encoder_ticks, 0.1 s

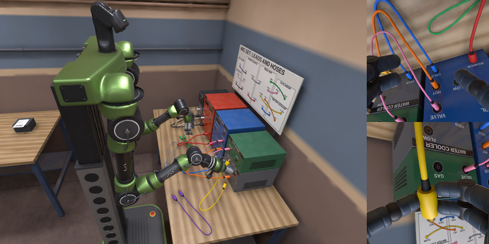R joints -7 -12 129 -25 -58 -90, 556 -154 302, 71 41 -57, -50 87 0, 15, tips 0 -16 128, 12 16 130, -12 16 130. L joints -5 -7 133 -30 -94 -120, 461 225 259, 24 -14 -96, 50 87 0, 60, tips 0 39 137, 12 -38 138, -12 -38 138. Torso joints 716. Base. Camera 145 -805 1061, 20 80 -56, 98 -21 4
1963,1917,3521,1768,1387,1024,15,0,-16,128,12,16,130,-12,16,130,1989,1973,3562,1711,981,686,60,0,39,137,12,-38,138,-12,-38,138,716,0,0,2048

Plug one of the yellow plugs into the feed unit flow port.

1924,1928,3570,1660,1339,1147,0,0,-10,125,12,10,128,-12,11,128,1989,1973,3562,1711,981,686,60,0,38,137,12,-37,138,-12,-37,138,716,0,0,2048
